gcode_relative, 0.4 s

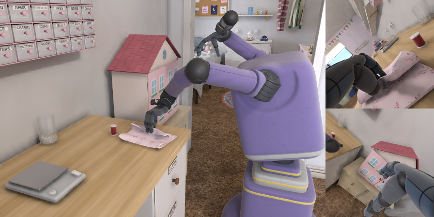R 414 8 303, 0 0 -100, 100 0 0, 83, tips 17 -11 104, 26 92 107, 7 92 107. L 558 437 35, 4 43 -90, -8 -90 -44, 2, tips 16 -25 106, 26 -42 107, 7 -42 107. Camera 109 1411 507, 35 -88 -33, -93 -37 -1

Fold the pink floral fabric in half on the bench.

T2 G91 G1 X0.0 Y0.0 Z0.0 A0.0 B0.0 C0.0 S0.2
